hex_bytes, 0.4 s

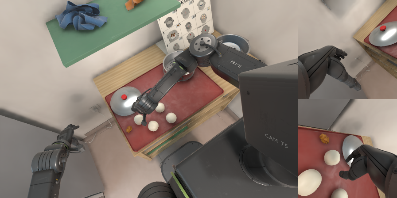R -129 704 278, 21 98 8, -92 16 35, 18, tips 13 18 105, 13 60 105, 6 37 62, -9 34 56, -18 33 50. L -389 586 127, -4 100 8, 41 9 -91, 81, tips 13 10 103, 18 -89 104, 3 -90 105, -11 -90 102, -24 -88 86. Base. Camera 793, -11 89 45, 99 13 0

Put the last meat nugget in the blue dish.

B63A3E7897B47286B1C5A8008008008008008008008008008008008008008008007FC802800800800800000800800800800800800800800800800800800800800800800800800
